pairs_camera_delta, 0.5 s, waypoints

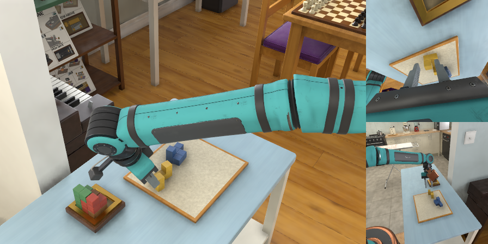R -85 138 1003, 30 54 79, -66 -48 58, 38. Camera 808, 2 -78 -63

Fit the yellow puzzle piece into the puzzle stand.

position x=+9 y=+15 z=+22 rotation rx=+0.0 ry=+0.0 rz=+0.1
